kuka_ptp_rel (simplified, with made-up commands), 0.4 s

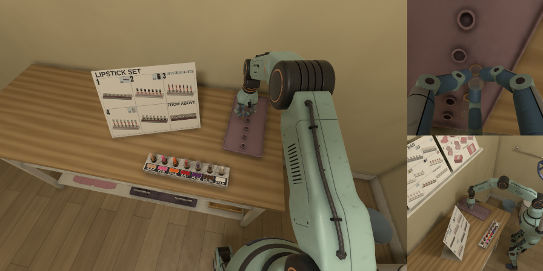R joints 1 60 62 0 53 -58, 639 -18 44, 0 0 -100, 55 84 0, 15, tips 0 -13 146, 14 7 146, -15 9 146. Torso joints 305. Base. Head -3 56. Camera 41 207 746, 56 -3 -83, -5 -100 0

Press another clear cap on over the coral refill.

PTP_REL {A1 0.05, A2 -0.84, A3 0.00, A4 0.01, A5 0.82, A6 -0.05}
GRIP(0.2)
SET_index({index_x -0.3, index_y 1.4, index_z 0.6})
